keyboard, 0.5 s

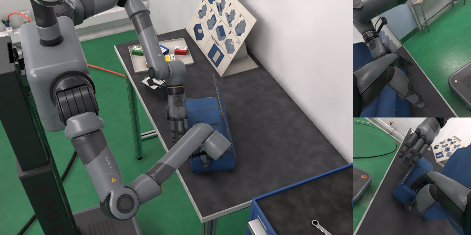R 77 1222 1006, 0 100 -2, -10 2 99, 29, tips 17 26 123, 26 72 124, 6 72 124, -15 69 121. L -39 1198 1153, -10 99 -3, -26 0 97, 96, tips 17 13 122, 29 -106 123, 6 -107 124, -18 -107 121. Base. Camera 1271, -1 70 71, 100 2 0

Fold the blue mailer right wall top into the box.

R> d1 f6 s5 i1 x21 thumb 0 5 0 index 0 -4 0 middle 0 -4 0 ring 0 -2 1
